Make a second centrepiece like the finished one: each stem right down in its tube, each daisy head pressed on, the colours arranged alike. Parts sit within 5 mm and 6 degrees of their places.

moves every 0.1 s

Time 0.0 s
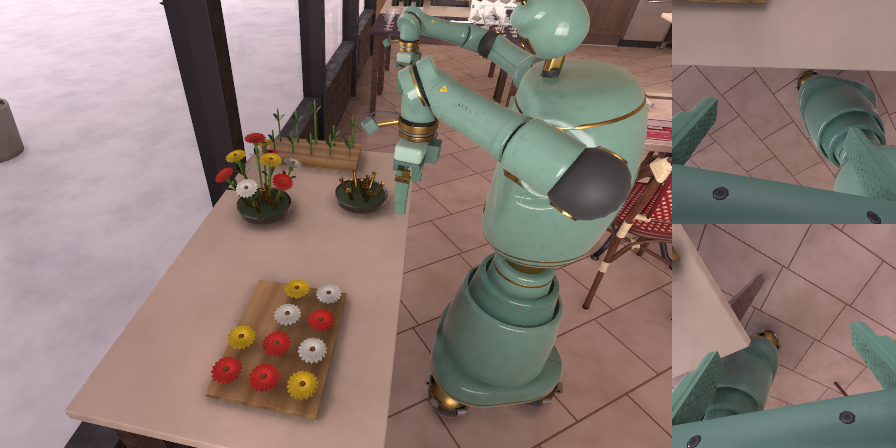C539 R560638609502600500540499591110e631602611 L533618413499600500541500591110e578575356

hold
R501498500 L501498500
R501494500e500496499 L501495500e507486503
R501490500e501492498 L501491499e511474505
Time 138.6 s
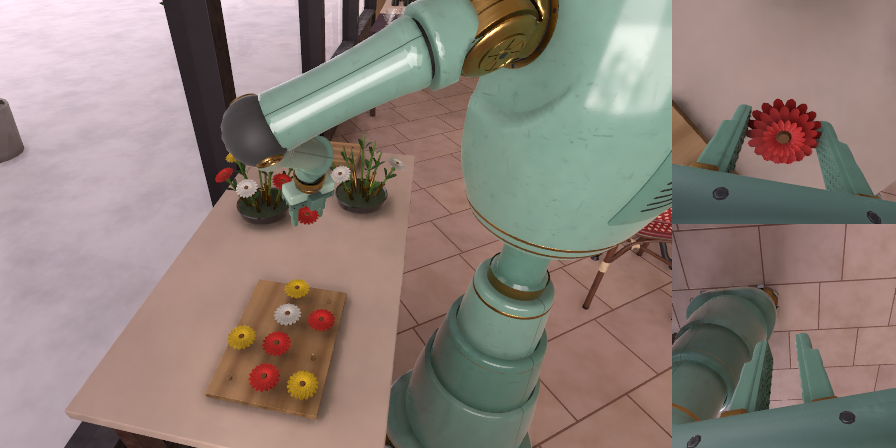C539 R636642500501600499583499556022e704562489 L482656446490596527588496548056e472564371

L534492545505502501500
L536491546504501501500
L536489546504501502500
L534490542504502502500
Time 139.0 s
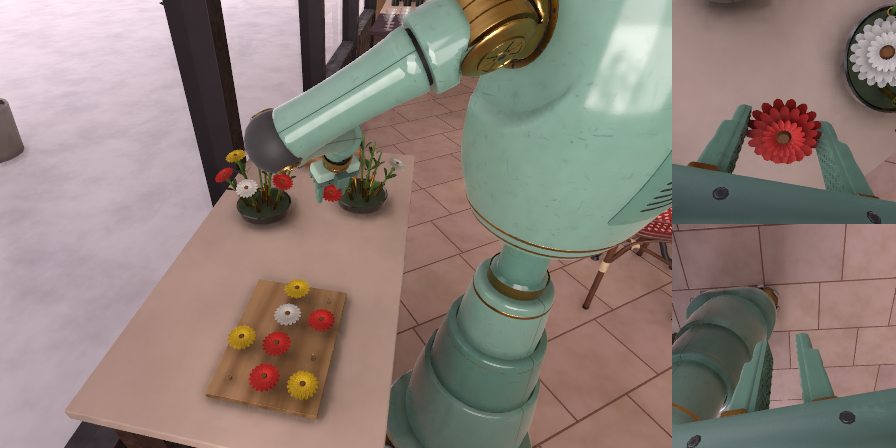C539 R636642500501600499583499556022e704562489 L496653465488594533589495546056e476574383

L535491539504502502500
L538493536504502502500
L541493534505502502500
L545496525504502501500
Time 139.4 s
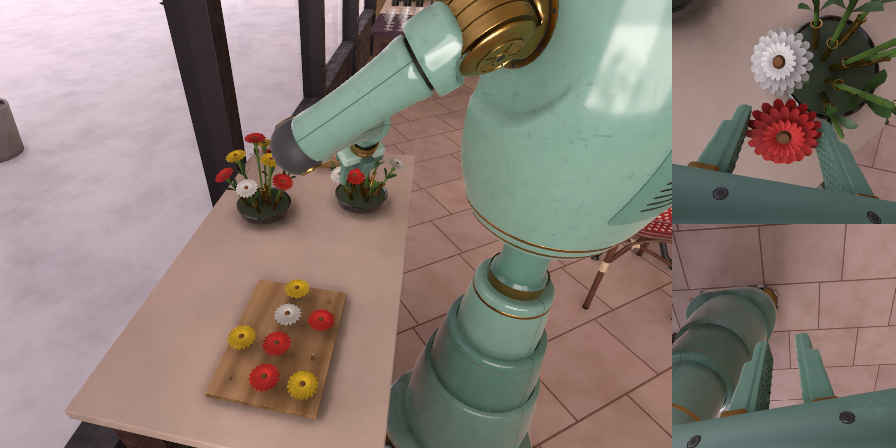C539 R636642500501600499583499556022e704562489 L513650480487591539590495543056e483582396

L545500516503501501500
L533507510502501501500
L519511508e513509512
L508509504
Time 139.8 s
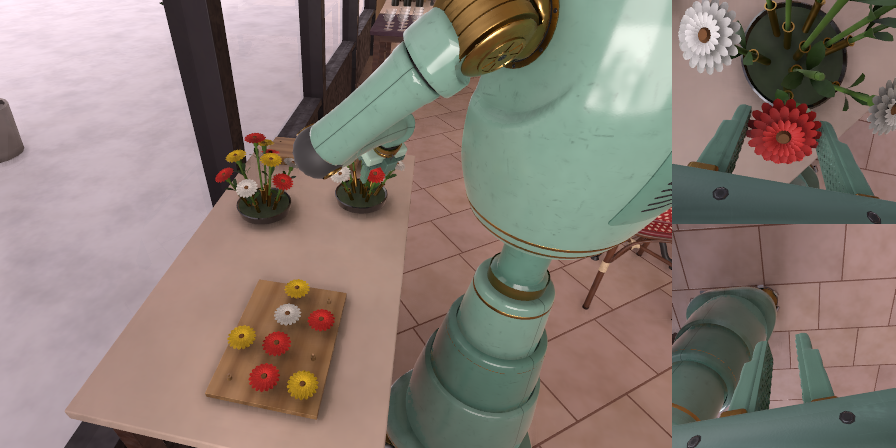C539 R636642499501600499583499556022e704562489 L525653484486590541591495542056e491589403

hold
hold
hold
hold
L501500500
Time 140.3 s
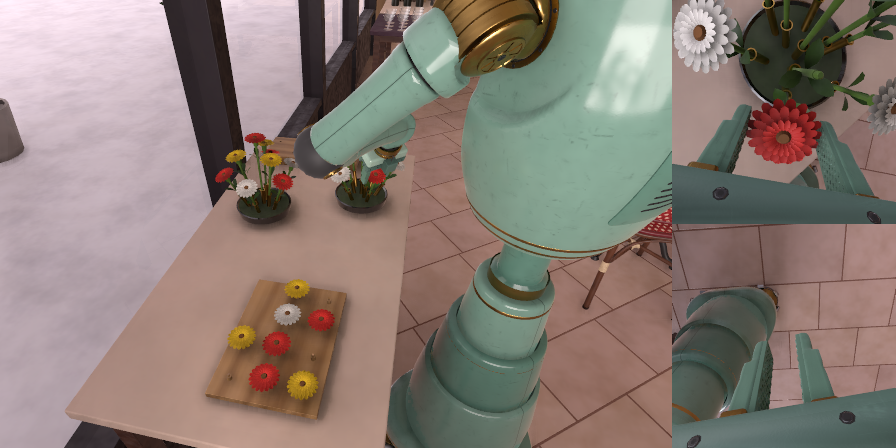C539 R636642499501600499583499556022e704562489 L525653484486590541591494542056e491589404

L502501501
L503502501
L503503501
L501504501
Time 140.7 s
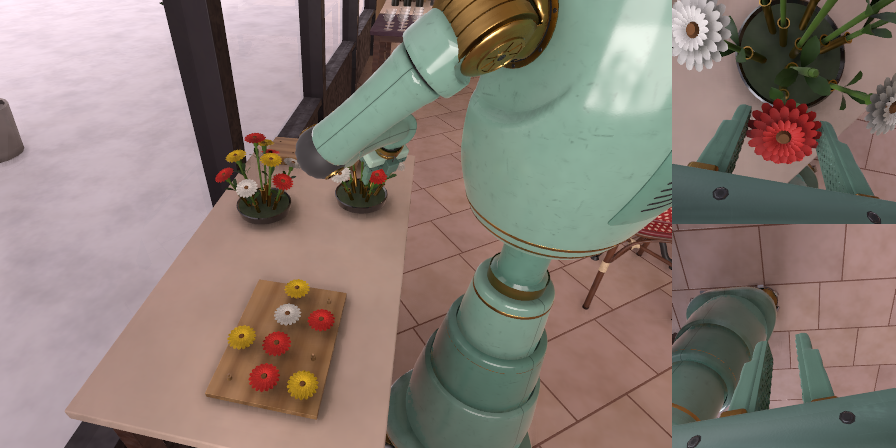C539 R636642500501600499583499556022e704562489 L526654485486590541591494542056e492590404

L500504501
L500505501
L500507501
L499508502
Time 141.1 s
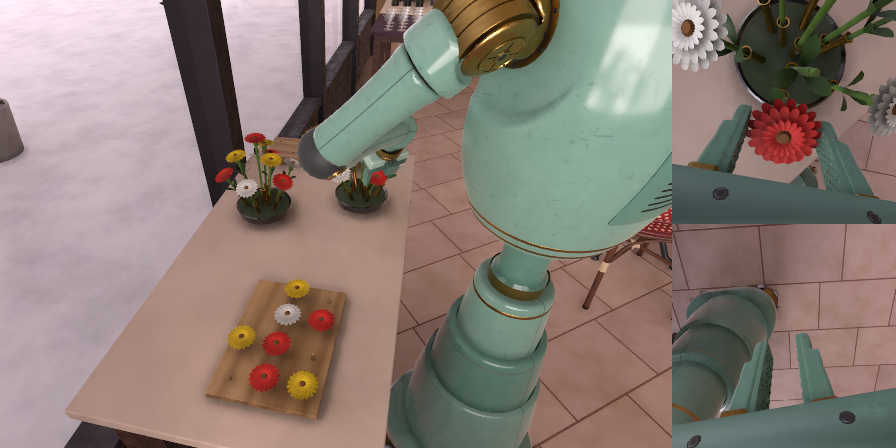C539 R636642499501600499583499556022e704562489 L526655485486590542591494542056e493590404

L499508502
L499506502
L499505502
hold
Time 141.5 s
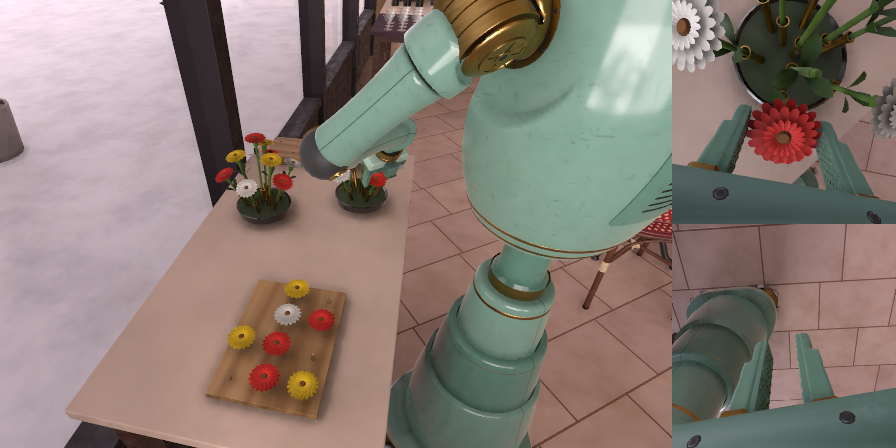C539 R636642499501600499583499556022e704562489 L526656486486590542591495542056e494591405

hold
hold
L499504501500499500514
L499503500500499500513
L500502500
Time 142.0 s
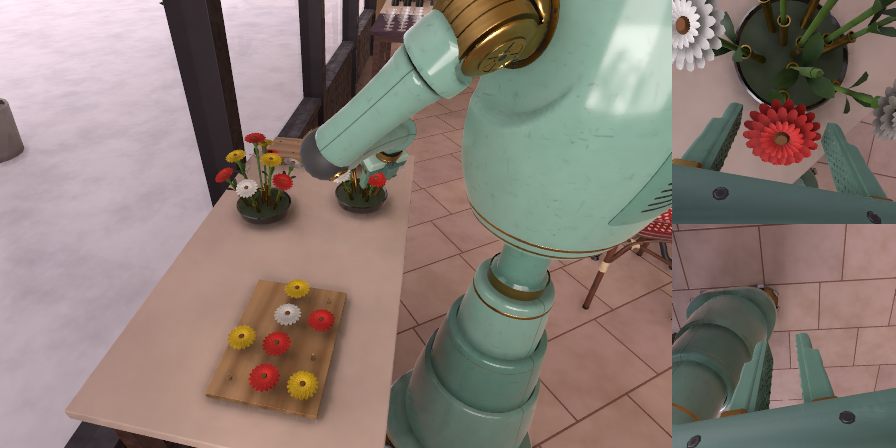C539 R636642499501600499583499556022e704562489 L526657486486590541590495543069e494591405

hold
L501497499
L501496498
L502490495
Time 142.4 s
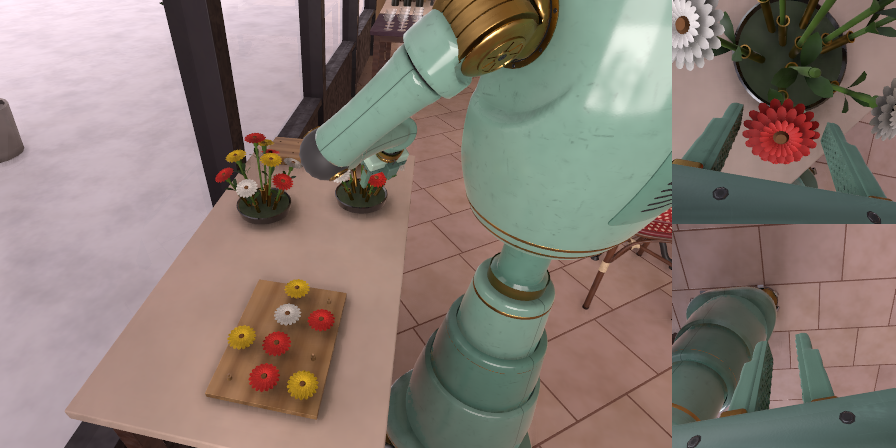C539 R636642499501600499583499556022e704562489 L526656486486590541590494543069e494591405

L502484490
L497484481498500499500
L489490471497500499500
L479501461495500498500e478484473
